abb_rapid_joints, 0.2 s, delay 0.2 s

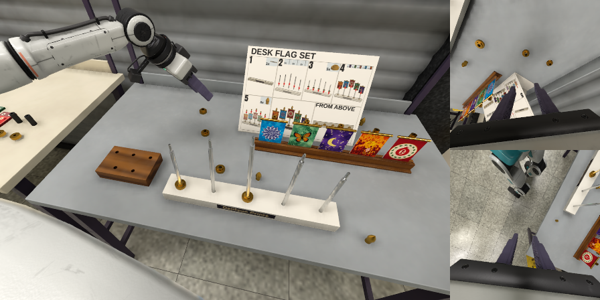R joints 133 81 -98 122 -64 115 -73, 300 -361 338, 0 1 -100, 87 50 0, 38. L joints 83 62 -81 86 87 -57 0, 630 339 198, 52 -24 -82, 41 91 -1, 51. Torso joints 353. Base. Head 25 48. Camera 142 33 560, 61 28 -74, 42 -91 0
T_ROB_R: MoveAbsJ [132.8,80.9,-97.6,122.0,-64.2,114.9,-73.2], vmax, fine, tool0;
T_ROB_R: g_MoveTo 38.4;
T_ROB_L: MoveAbsJ [82.5,61.8,-80.9,86.2,86.7,-57.2,-0.1], vmax, fine, tool0;
T_ROB_L: g_MoveTo 50.8;
Set_torso [352.7];
Set_base [0.0,0.0,0.0];
Set_head [25.0,47.9];

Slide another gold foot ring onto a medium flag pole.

T_ROB_R: MoveAbsJ [132.8,80.8,-97.6,121.9,-64.1,114.9,-73.2], vmax, fine, tool0;
T_ROB_L: MoveAbsJ [74.5,57.7,-84.7,76.8,88.7,-45.4,-8.2], vmax, fine, tool0;
Set_head [24.8,47.8];
